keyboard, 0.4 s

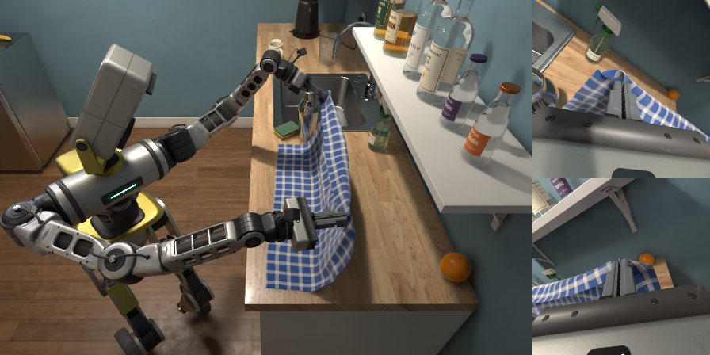R 169 606 522, 98 5 21, 19 21 -96, 2. L 192 597 1067, 86 50 -11, 11 -39 -92, 2. Camera 1775, 0 68 74, 100 0 0

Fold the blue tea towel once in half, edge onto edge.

R> a13 f51 w10 k10 e8 j12 x1 L> d3 f50 w8 i21 j3 x2
